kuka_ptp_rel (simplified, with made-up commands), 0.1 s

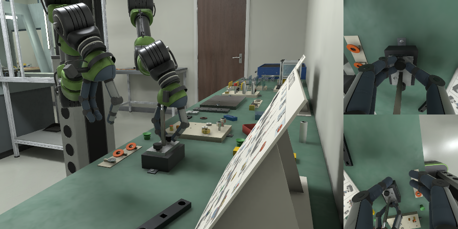R joints 33 16 117 21 -97 156, 504 -452 162, 0 0 -100, -100 -1 0, 35, tips 0 -26 145, 12 26 147, -12 26 147. L joints -47 43 55 -25 -72 -125, 566 -262 70, -6 -10 -99, 100 5 -7, 15, tips 0 17 144, 12 -16 146, -12 -14 145. Torso joints 648. Base. Camera 1011 -900 313, -55 81 -23, 83 56 -3

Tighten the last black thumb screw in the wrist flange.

R: GRIP(35.1)
L: PTP_REL {A1 0.65, A2 0.02, A3 -0.05, A4 4.72, A5 1.09, A6 -7.89}
L: GRIP(0.0)
L: SET_thumb({thumb_x 0.0, thumb_y 4.0, thumb_z 1.5})
L: SET_index({index_x 0.0, index_y -4.3, index_z 1.5})
L: SET_middle({middle_x 0.0, middle_y -1.7, middle_z 0.5})
